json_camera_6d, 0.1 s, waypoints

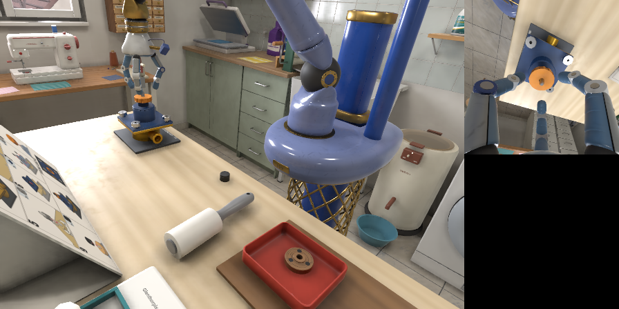R -268 -205 835, -6 87 48, -83 22 -52, 62, tips 0 -39 147, 34 19 147, -34 20 147. Base. Camera 410, 6 -88 -48
{"arm": {"position": [-0.268, -0.205, 0.835], "rotation": [0.559, 0.430, -0.709, -0.827, 0.222, -0.516], "gripper": 0.062, "thumb": [0.000, -0.039, 0.147], "index": [0.034, 0.019, 0.147], "middle": [-0.034, 0.020, 0.147]}, "base": [0.000, 0.000, 0.000]}

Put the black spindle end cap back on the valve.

{"arm": {"position": [-0.195, -0.181, 0.780], "rotation": [0.558, 0.432, -0.709, -0.828, 0.225, -0.514], "gripper": 0.063, "thumb": [0.000, -0.039, 0.147], "index": [0.035, 0.020, 0.147], "middle": [-0.034, 0.020, 0.147]}, "base": [0.000, 0.000, 0.001]}
